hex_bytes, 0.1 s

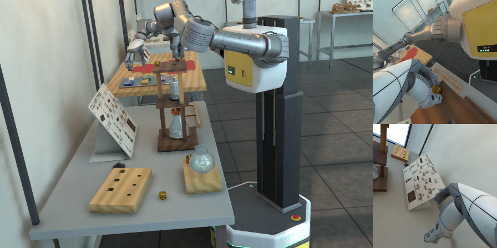R -303 411 2055, 0 100 0, -65 0 -76, 89, tips 10 -1 133, 26 104 135, 7 104 135, -11 44 71. L -62 320 1762, 0 100 -1, -26 -1 -96, 23, tips 15 -30 134, 25 -69 135, 7 -70 135, -11 -47 60. Base. Camera 727, -3 35 94, 100 7 0

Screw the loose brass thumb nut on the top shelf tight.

80080080080080080024A8008008008008008008008008008008008008008008007F3809590BEF8008008008007F48008007F2800800800800800800800
